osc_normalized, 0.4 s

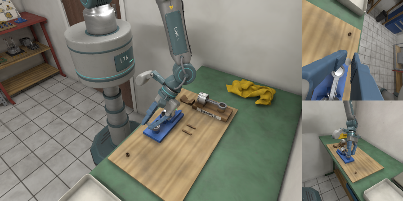R 473 -262 105, -35 -51 -78, -93 12 34, 16. Camera 802 -681 675, -44 62 -65, 83 55 -4

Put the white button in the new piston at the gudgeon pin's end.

[0.087, 0.548, 0.074, 0.003, 0.018, -0.102, 0.69]
